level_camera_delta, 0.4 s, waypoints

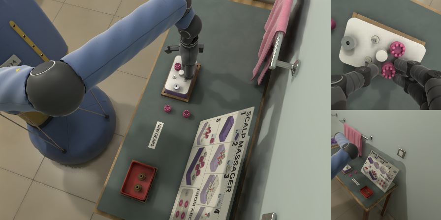R 34 1024 584, 0 100 0, 1 0 100, 27, tips 0 -25 176, 15 24 178, -15 24 178. Camera 1114, -5 93 37, 100 5 0

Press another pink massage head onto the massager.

R500476499500500500499t500500500i500500500m500500500
